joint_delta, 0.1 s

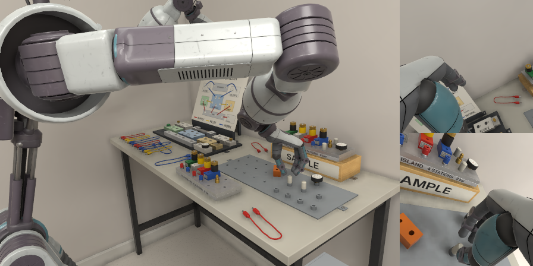R joints 109 45 -123 106 -137 75 -67, 715 -275 918, 1 -8 -100, 81 -59 6, 18, tips 22 39 153, 34 77 155, 9 77 154. L joints 91 35 -45 102 52 -105 45, 752 159 1325, 0 0 -100, -100 0 0, 119, tips 22 14 152, 30 -130 154, 6 -130 154. Torso joints 534. Camera -126 -869 1372, 58 76 -29, 78 -62 -7

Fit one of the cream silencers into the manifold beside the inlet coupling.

R489496498493491495507501t500500500i500500500m500499500
